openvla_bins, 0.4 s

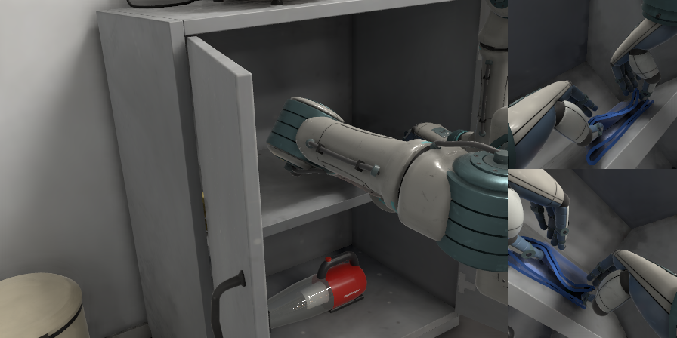R 371 -32 1275, -28 51 81, -41 -83 38, 23, tips 15 29 122, 21 68 123, 4 66 123, -14 67 121, -29 67 108. L 278 -19 1227, 2 25 97, 7 97 -25, 24, tips 15 -29 122, 21 -70 124, 4 -66 124, -13 -69 121, -29 -68 108. Camera 492, -7 -93 -36

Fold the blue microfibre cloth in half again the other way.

131 127 122 128 128 128 111 128 128 128 128 130 128 128 131 128 129 129 128 128 130 127 132 126 121 128 128 128 110 128 129 128 128 127 128 128 126 127 128 126 128 129 124 127
